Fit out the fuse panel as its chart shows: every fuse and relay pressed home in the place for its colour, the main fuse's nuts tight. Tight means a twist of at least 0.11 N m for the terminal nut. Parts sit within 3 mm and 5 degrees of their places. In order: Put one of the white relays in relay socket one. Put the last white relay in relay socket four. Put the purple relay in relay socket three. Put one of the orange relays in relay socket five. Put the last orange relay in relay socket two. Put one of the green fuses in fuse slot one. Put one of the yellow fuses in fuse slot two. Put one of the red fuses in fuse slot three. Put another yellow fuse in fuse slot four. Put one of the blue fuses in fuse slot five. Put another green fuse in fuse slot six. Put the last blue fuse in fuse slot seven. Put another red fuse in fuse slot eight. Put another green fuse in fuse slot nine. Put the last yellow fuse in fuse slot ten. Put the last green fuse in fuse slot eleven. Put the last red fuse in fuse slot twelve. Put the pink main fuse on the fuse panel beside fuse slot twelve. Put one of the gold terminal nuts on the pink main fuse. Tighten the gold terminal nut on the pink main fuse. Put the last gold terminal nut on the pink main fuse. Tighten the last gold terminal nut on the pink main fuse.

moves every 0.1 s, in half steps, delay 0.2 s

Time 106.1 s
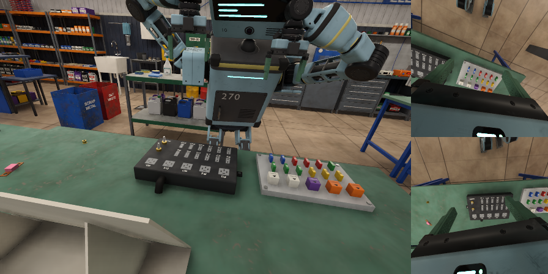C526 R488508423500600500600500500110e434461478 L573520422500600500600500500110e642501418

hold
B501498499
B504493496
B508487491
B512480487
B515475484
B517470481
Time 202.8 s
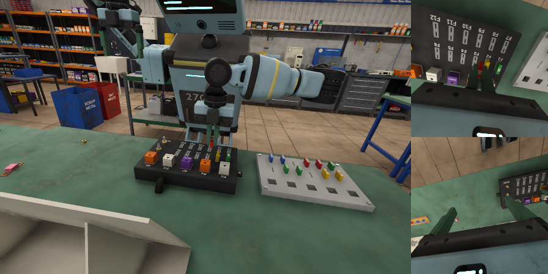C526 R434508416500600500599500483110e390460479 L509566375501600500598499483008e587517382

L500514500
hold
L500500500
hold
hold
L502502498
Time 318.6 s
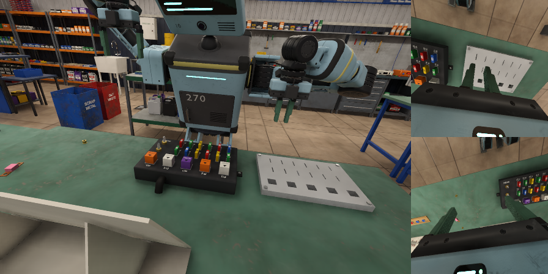C526 R434508416500600500599500483110e390461479 L567549390500600500598500482021e637517414

B510476500
B511471500
B512468500
B513466500
B514465500
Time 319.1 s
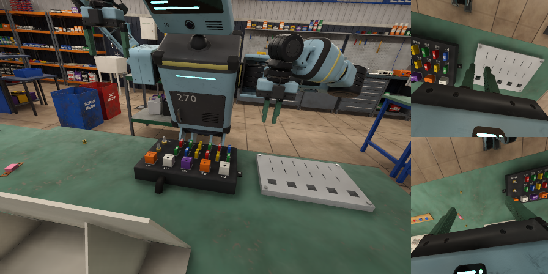C526 R421508413500600500599500483110e379461477 L555549387500600500598500482021e626517412

B514465500
B514466500
B513468500
B511472501
B509477501
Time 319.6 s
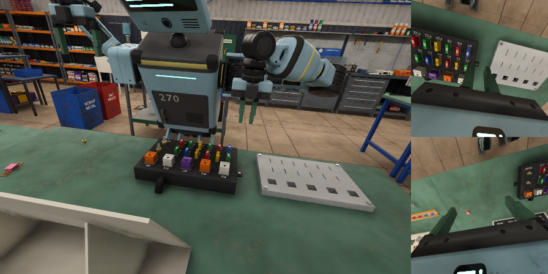C526 R401508409500600500599500483110e360461473 L535549383500600500598500482021e606517408

B507482500
B505488499
B502494500
hold
hold
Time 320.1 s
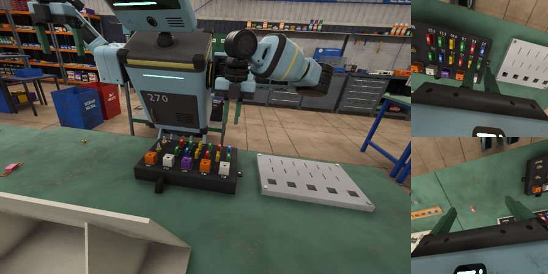C526 R390508407500600500599500483110e348461470 L524549381500600500598500482021e594517405

hold
hold
hold
hold
hold
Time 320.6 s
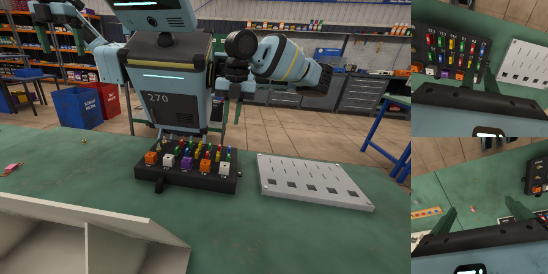C526 R391508407500600500599500483110e347461470 L524549381500600500598500483021e594517405

hold
R496500499
R490498500498502498500
R484496499498504498500
R475496499496506499500e493506518
R467494498495508497500
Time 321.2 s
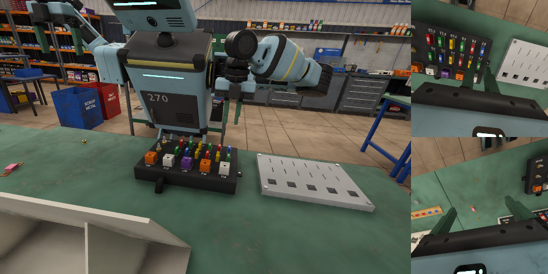C526 R389507407501600499598499482110e347462471 L524549381500600500598500483021e594517405

R459492500493510495500e485514529
R451494499493512495500
R443496501491512496500e480520534
R438498504491514494500e479524539
R434500505491514494500e475530541
